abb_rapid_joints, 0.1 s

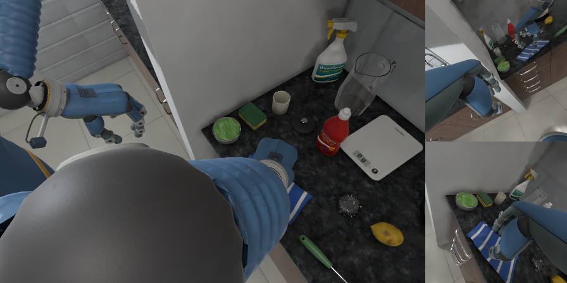R joints 108 18 13 93 -48 13 -1, 716 -238 78, -1 0 -100, 83 55 -1, 56, tips 26 34 198, 42 116 199, 11 116 200, -18 65 106. L joints 92 23 59 142 36 92 -54, 418 69 193, -1 0 -100, -100 0 1, 36, tips 26 -43 198, 42 -105 200, 11 -106 199, -18 -65 107. Torso joints 475. Camera 488 -458 865, 17 46 -87, 85 -52 -10
T_ROB_R: MoveAbsJ [108.4,17.8,12.7,92.5,-47.6,13.2,-1.4], vmax, fine, tool0;
T_ROB_R: g_MoveTo 56.4;
T_ROB_R: Set_thumb [26.3,33.7,197.8];
T_ROB_R: Set_index [42.0,115.9,199.3];
T_ROB_R: Set_middle [11.3,116.0,199.8];
T_ROB_R: Set_ring [-18.1,64.7,106.3];
T_ROB_L: MoveAbsJ [91.7,23.5,59.5,141.6,35.9,92.1,-53.7], vmax, fine, tool0;
T_ROB_L: g_MoveTo 36.1;
T_ROB_L: Set_thumb [26.4,-43.5,197.9];
T_ROB_L: Set_index [41.6,-105.3,200.1];
T_ROB_L: Set_middle [11.3,-105.6,199.4];
T_ROB_L: Set_ring [-18.4,-64.8,106.8];
Set_torso [475.0];

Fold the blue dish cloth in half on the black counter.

T_ROB_R: MoveAbsJ [103.5,28.3,25.9,89.2,-62.5,2.1,-4.8], vmax, fine, tool0;
T_ROB_R: g_MoveTo 56.5;
T_ROB_R: Set_thumb [26.5,33.6,197.8];
T_ROB_R: Set_middle [11.3,115.4,199.7];
T_ROB_R: Set_ring [-18.3,64.3,105.9];
T_ROB_L: g_MoveTo 36.0;
T_ROB_L: Set_thumb [26.2,-43.1,198.0];
T_ROB_L: Set_middle [11.6,-105.5,199.9];
T_ROB_L: Set_ring [-18.5,-64.8,106.9];
